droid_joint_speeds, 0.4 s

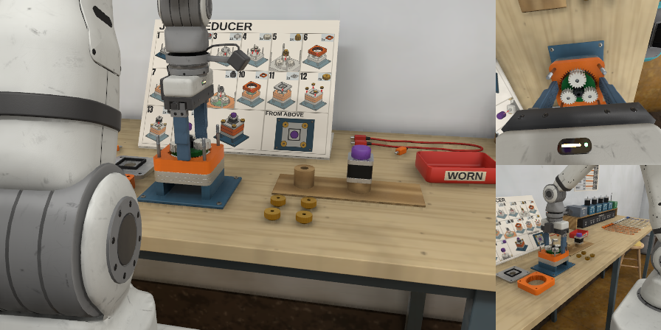R joints -6 15 117 0 47 -84, 499 42 85, 0 0 -100, -100 1 0, 78. Torso joints 405. Base. Camera -222 -220 334, 91 21 -35, 22 -97 -1

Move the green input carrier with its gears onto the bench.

[0.00, 0.00, -0.01, 0.00, 0.00, 0.00, 0.40, 0.000, 0.000, 0.000, 0.000]
